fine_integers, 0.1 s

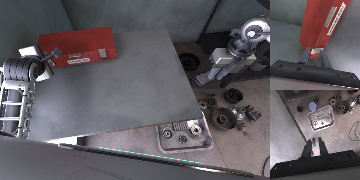R 448 -259 81, 0 0 -100, 12 -99 0, 24. L 433 419 92, 72 37 -59, -51 -29 -81, 34. Base. Head 8 60. Camera 106 9 495, 50 7 -87, 14 -99 0
44840,-25880,8091,-31350,-1837,-46,2352,43325,41928,9221,-19523,11542,-6154,3364,0,0,0,1384,10473

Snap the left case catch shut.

44837,-25837,8093,-31350,-1836,-51,2352,43524,39675,8921,-19315,11995,-6383,3364,0,4,2,1378,10472
